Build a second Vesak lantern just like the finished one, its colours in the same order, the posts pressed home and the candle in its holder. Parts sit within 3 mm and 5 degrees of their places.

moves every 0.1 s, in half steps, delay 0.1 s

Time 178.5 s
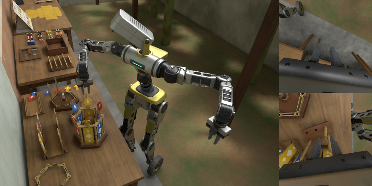C540 R411767556500600500591500542029e403706627 L605733431500600500559500420027e625688499

R500538500
R500540500
R500538500
R500534500
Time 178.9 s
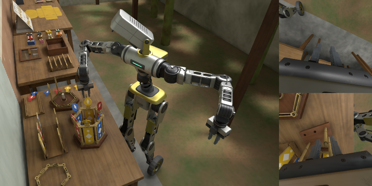C540 R411775556500600501591500542029e403709627 L605733431500600500559500420027e625688499

R500530500
R502522500
R500512500
R500504500
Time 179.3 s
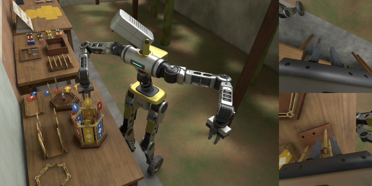C540 R411780556500600500591500542029e404711626 L605733431500600500559500420027e625688499

hold
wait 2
R500500500500500500471
hold
hold
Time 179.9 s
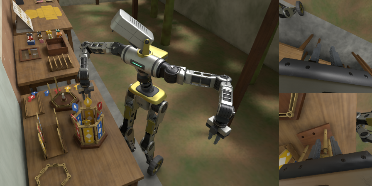C540 R411781556500600500591500542018e404711626 L605733431500600500559500420027e625688499

hold
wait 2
R500496500
R500490500
R500482500
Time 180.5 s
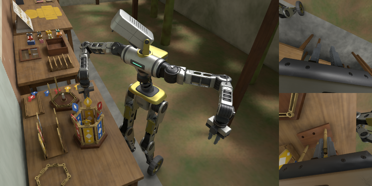C540 R411780556500600500591500542011e404711626 L605733431500600500559500420027e625688499

R500472500
R500460500
R500450502
R500440502
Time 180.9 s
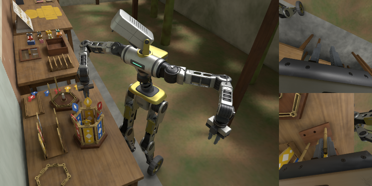C540 R411773556500600500591500542011e404709627 L605733431500600500559500420027e625688499

R498430500
R492430508
R481438519
R468458532
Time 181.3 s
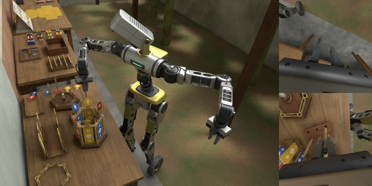C540 R410759557500600500591500542011e403704628 L605733431500600500559500420027e625688499

R456476544
R445492555
R439498561
R435498563
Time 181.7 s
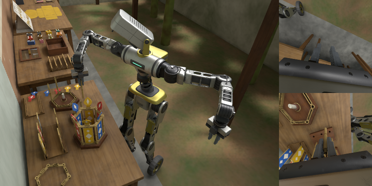C540 R400754567500600500591500542011e408693637 L605733431500600500559500420027e625688499

R435498565
R435498565
R437498563
R437498563
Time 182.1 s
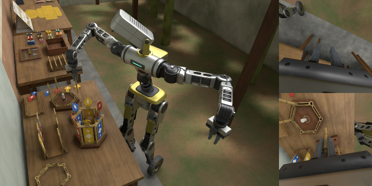C540 R386754581500600500591500542011e415681644 L605733431500600500559500420027e625688499

R437498565e517486513
R437500565
R439500561
R445508553
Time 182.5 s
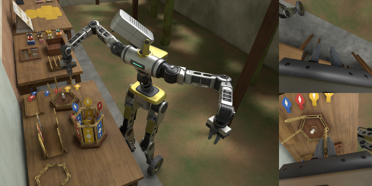C540 R373754594500600500591500542011e418678646 L605733431500600500559500420027e625688499

R454516546
R470532531
R483544519
R492550508
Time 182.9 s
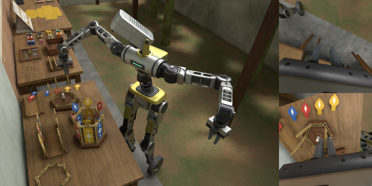C540 R365759603500600500591500542011e417679646 L605733431500600500559500420027e625688499

R496550502
R500542500
R500532500
R500522500
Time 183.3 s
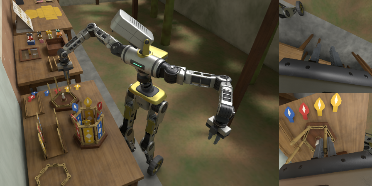C540 R364768603500600500591500542011e415682644 L605733431500600500559500420027e625688499

R500516500
R502510500
hold
R500502500
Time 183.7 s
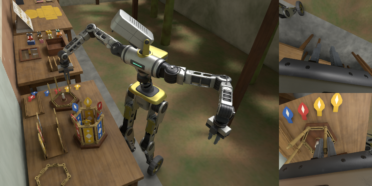C540 R364771603500600500591500542011e414683643 L605733431500600500559500420027e625688499

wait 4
R500502500
R500504500
R500506498
R500508498
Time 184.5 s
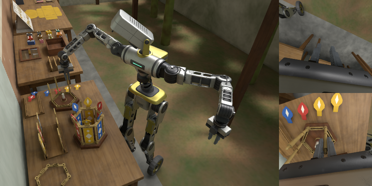C540 R364772603500600500591500542011e414683643 L605733431500600500559500420027e625688499

R502510500
R502512500
R500512500
R500512500
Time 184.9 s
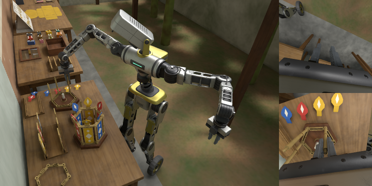C540 R364774603500600501591500542011e413684643 L605733431500600500559500420027e625688499

R500512500
R500510500
R500510500
R500510500
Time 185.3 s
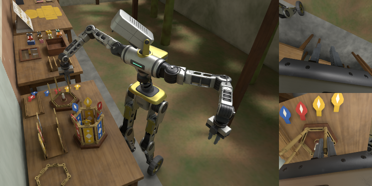C540 R364776603500600500591500542011e413685642 L605733431500600500559500420027e625688499

R500514500
R502516500
R502518500
hold
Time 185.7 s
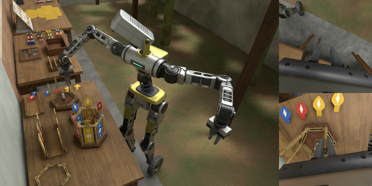C540 R364777603500600500591500542011e412686642 L606733431500600500559500420027e625688499

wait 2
R502514500
R502512500
R502508500
R502506500
R502502500
R500500500
R500498500
R502496500
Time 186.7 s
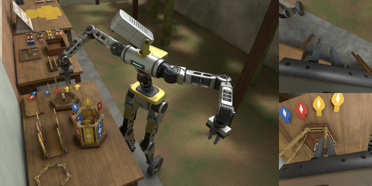C540 R364777603500600500591500542011e413685642 L605733431500600500559500420027e625688499

hold
hold
hold
R498496500500500500518
hold
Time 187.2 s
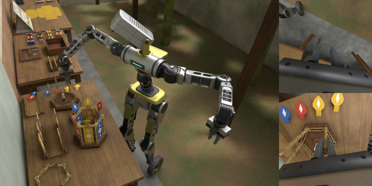C540 R364777603500600500591500542011e413685642 L605732431500600500559500420027e625688499

R500498500
hold
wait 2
R500492500
R500482500
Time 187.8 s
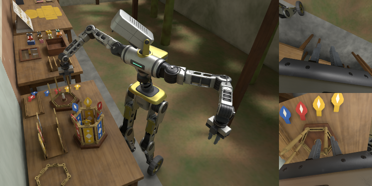C540 R364776603500600500591500542029e413685642 L605733431500600500559500420027e625688499

R500464500
R500450500
R502438498
R502434494
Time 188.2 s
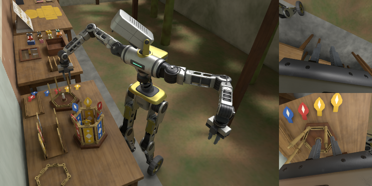C540 R364769603500600500591500542029e415682644 L605733431500600500559500420027e625688499

R507442480
R514458461
R523478441
R528490427
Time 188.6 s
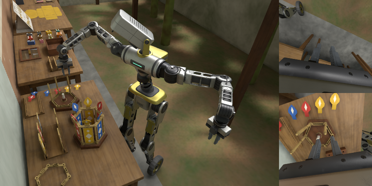C540 R366757599500600500591500542029e416679645 L605733431500600500559500420027e625688499

R530496419
R530500415
R532502413
R532502413
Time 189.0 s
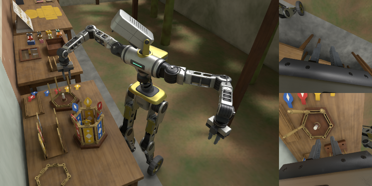C540 R372756583500600501591500542029e411686641 L605733431500600500559500420027e625688499

R532500415
R532500415
R532500415e471554441
R532500415
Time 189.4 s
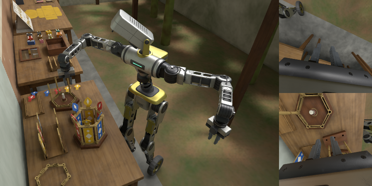C540 R379756565500600500591500542029e405699632 L605733431500600500559500420027e625688499

R532500415
R532502415
R532502415
R530504417
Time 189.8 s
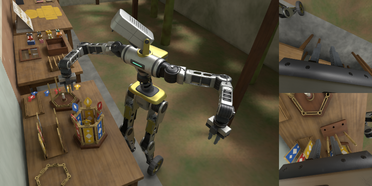C540 R386756546500600500591500542029e400710616 L605733431500600500559500420027e625688499

R526510427
R521518441
R514528465
R507532482
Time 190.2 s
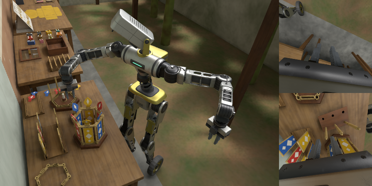C540 R391758531500600501591500542029e398717601 L605733431500600500559500420027e625688499

R504528494
R502518498
R500508500
hold
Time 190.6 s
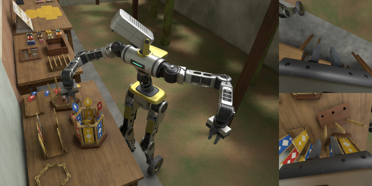C540 R392763529500600500591500542029e399719599 L605733431500600500559500420027e625688499

R500500500
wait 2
R500504500
R500510500
R500520502
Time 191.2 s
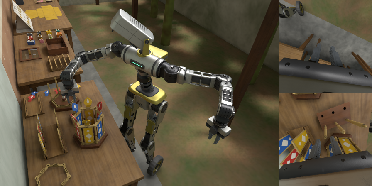C540 R392764529500600500591500542029e399719600 L605733431500600500559500420027e625688499

R500528502
R500534500
R500538498
R500538500
